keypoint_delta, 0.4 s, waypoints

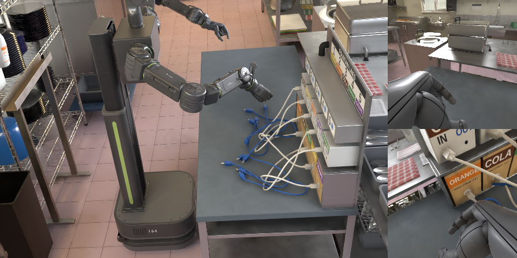R 239 1040 1815, 28 61 74, 69 41 -60, 15, tips 13 20 104, 13 58 105, 5 36 63, -8 34 55, -18 33 50. L 81 950 2282, 41 76 -50, -78 0 -63, 17, tips 13 -19 104, 13 -60 105, 5 -37 62, -8 -34 56, -18 -33 50. Base. Camera 1178, -5 55 83, 100 9 0

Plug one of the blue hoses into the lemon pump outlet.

R516548534449525486475509504t500500500i500500500m500500500r500500500l501500500 L500500500500500500500500500t500500500i500501500m500500500r500500500l500500501 B500500500
